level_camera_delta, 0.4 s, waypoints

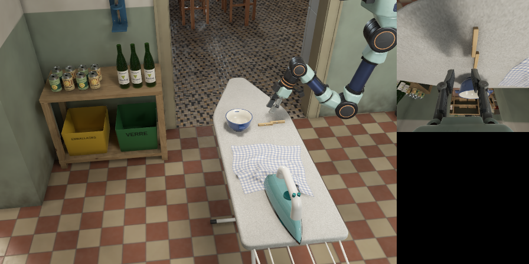R 325 1030 1497, -41 91 -1, 10 3 -99, 36. Base. Camera 1985, -1 62 79, 100 2 0

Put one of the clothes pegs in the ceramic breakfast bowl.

R543497480496499502500 B500500500
